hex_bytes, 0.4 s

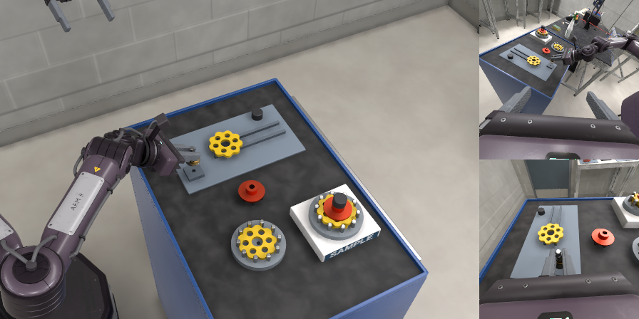R -100 974 822, 67 58 46, 57 0 -82, 11. L -344 785 1068, 50 54 -68, -67 -26 -70, 110. Base. Camera 1055, 1 77 64, 100 -1 0

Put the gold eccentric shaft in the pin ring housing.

8598007BA800800800FFF800800800800800800000800800800
